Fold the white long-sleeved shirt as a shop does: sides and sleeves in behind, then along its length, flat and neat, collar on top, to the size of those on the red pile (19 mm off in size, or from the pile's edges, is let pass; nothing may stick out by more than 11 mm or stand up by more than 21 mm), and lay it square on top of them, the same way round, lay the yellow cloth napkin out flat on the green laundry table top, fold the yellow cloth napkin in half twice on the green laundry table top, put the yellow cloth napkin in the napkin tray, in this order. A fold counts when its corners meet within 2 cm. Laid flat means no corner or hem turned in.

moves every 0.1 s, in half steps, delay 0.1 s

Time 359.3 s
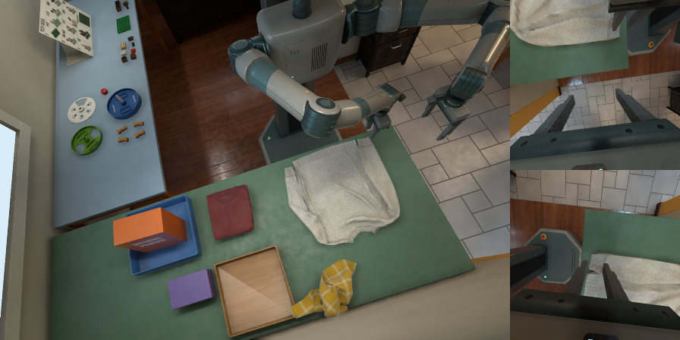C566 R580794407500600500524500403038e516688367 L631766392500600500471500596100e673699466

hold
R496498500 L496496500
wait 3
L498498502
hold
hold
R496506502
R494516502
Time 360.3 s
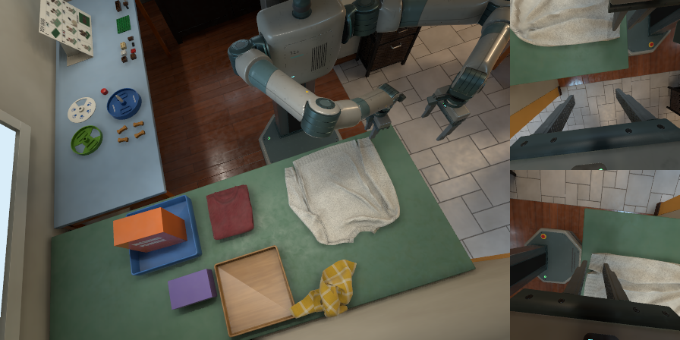C566 R580794406500600500524500403038e516688367 L630766392500600500471501596100e673699466

R492534502e500536494
R488546500500500500503e494558488 Le500496498
R486556499
R486554499500500498496
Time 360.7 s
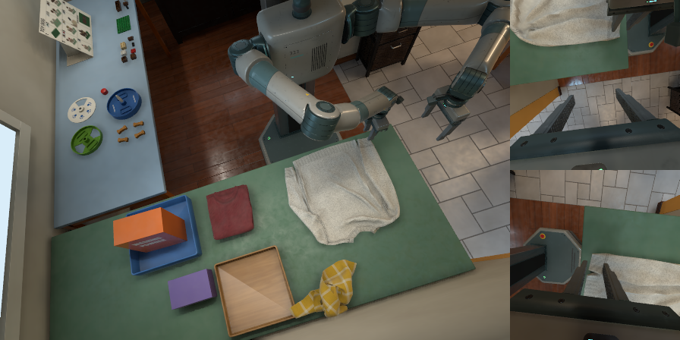C566 R579799406499600500524500403040e515693366 L630766392500600500471500596100e673699466

R488546502e494548492
R490534504
R494520502e494532494
R496508502
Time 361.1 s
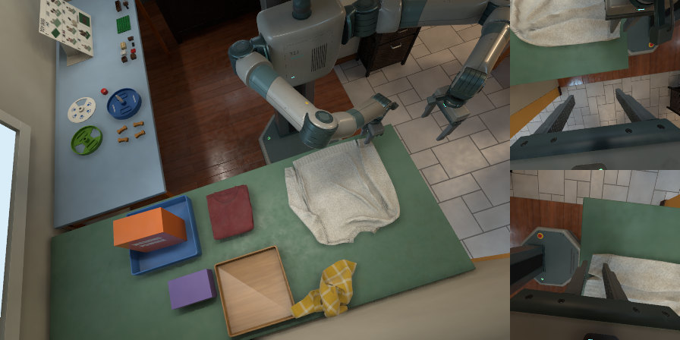C566 R577808406500600500524500403036e514701364 L630766392500600500471501596100e673699466

hold
hold
hold
hold
R498500502
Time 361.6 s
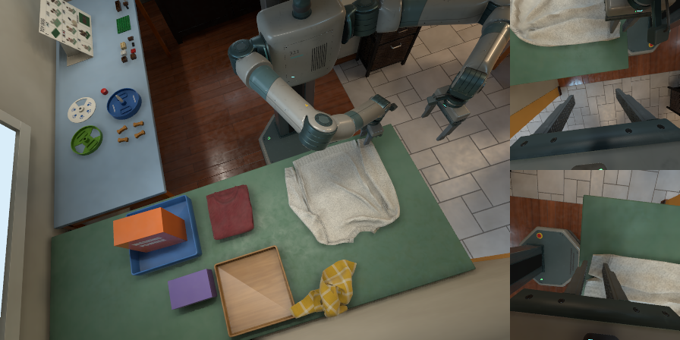C566 R577809406500600500524500403036e514703364 L630766392500600500471500596100e673698466

R498502500
R498504500
R498504500
R500504500
R500506500
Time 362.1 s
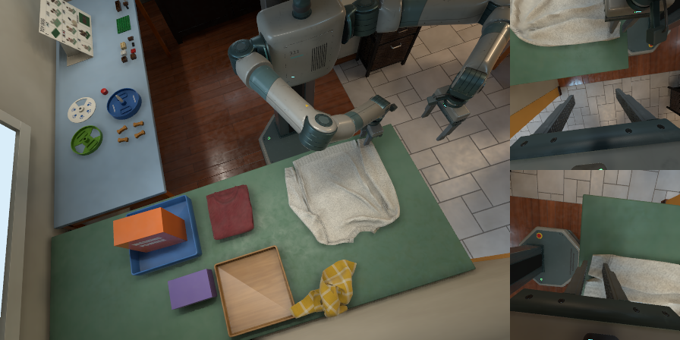C566 R577810406500600500524500403036e514704364 L630766392500600500471500596100e673698466

R500506500e500518498
R498506500e494526496
R498506500e492532496 Le500504498
R498506502
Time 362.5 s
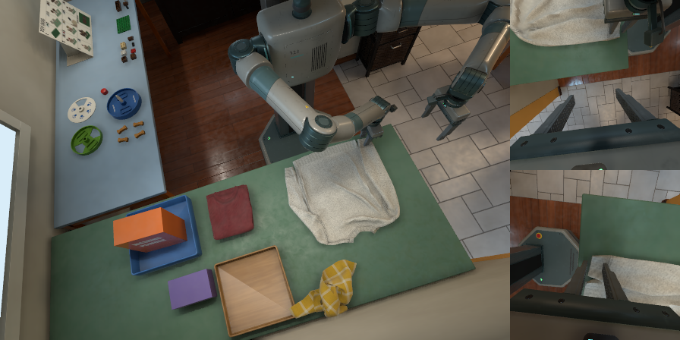C566 R577811406500600500524500403036e514706363 L630766392500600500471501596100e673698466

R498504502e496522498
R498498502e504500502
Le500500500
hold
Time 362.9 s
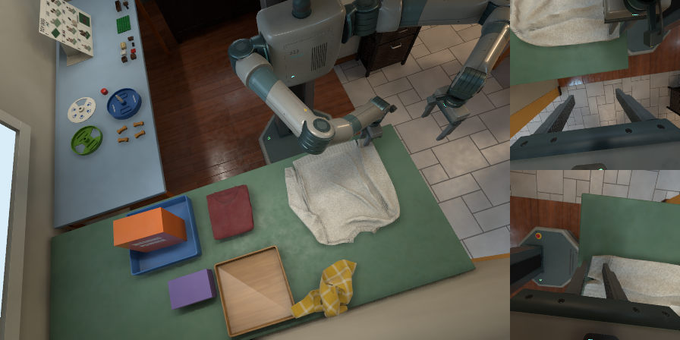C566 R577812406500600500524500403036e513709363 L630766392500600500471501596100e673699466

hold
hold
hold
hold
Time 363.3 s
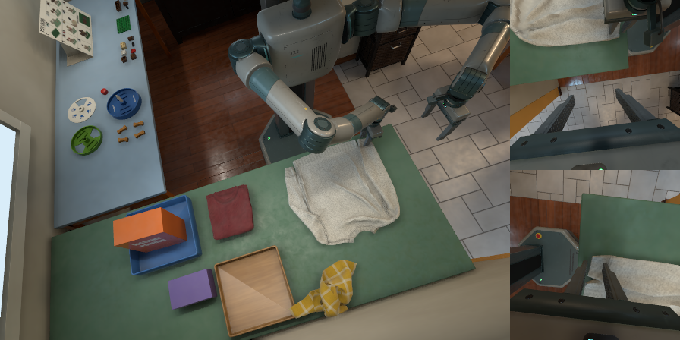C566 R577812406500600500524500403036e513708363 L630766392500600499471501596100e673699466

R498500502
R498502502500500500495
hold
hold
R496504502
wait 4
